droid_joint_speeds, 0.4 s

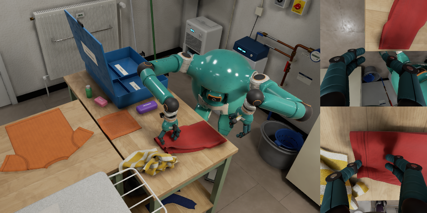R joints 131 53 -87 83 105 -86 -95, 583 -99 839, 0 0 -100, -88 47 0, 54, tips 0 -36 146, 12 35 147, -12 35 147. L joints 118 76 -52 102 -65 107 -57, 477 205 962, -9 -16 -98, -46 -87 18, 39, tips 0 28 146, 12 -28 147, -12 -28 147. Torso joints 305. Base. Camera 1546 273 1925, -70 -31 -64, -44 90 4

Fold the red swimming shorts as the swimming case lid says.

[-0.01, -0.13, 0.01, -0.14, -0.02, 0.00, -0.02, 0.57, 0.000, 0.000, 0.000, 0.000, 0.000, 0.000, 0.000, 0.000, 0.000, 0.00, 0.00, 0.00, 0.00, 0.00, 0.00, 0.00, 0.70, 0.000, 0.000, 0.000, 0.000, 0.000, 0.000, 0.000, 0.000, 0.000, 0.000, 0.000, 0.000, 0.000]
